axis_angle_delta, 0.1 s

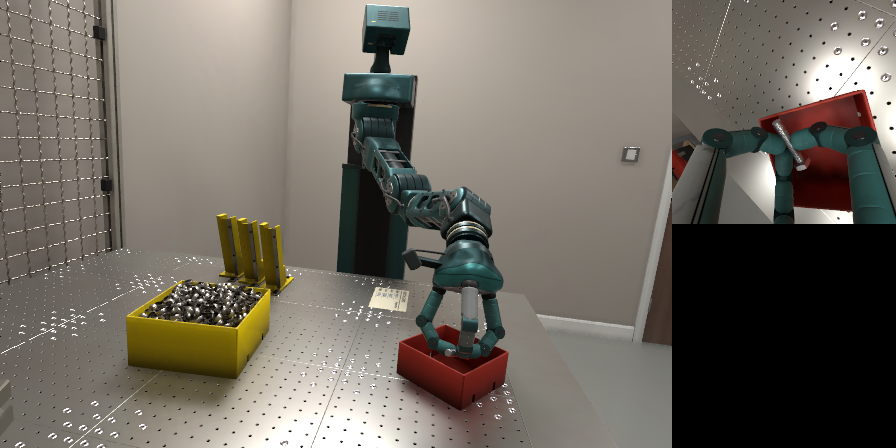R 782 233 51, 45 1 -89, -89 -2 -45, 6, tips 0 -7 135, 15 8 136, -8 5 135. Camera 1336 167 328, -96 -20 -19, -21 98 6

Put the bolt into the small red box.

position: -0.1 0.1 -1.5; rotation: 0.53 -0.84 0.07 0.1; gripper: 0.0; thumb: 0.0 0.3 -0.2; index: -0.8 -0.4 -0.5; middle: 0.4 -0.2 -0.3
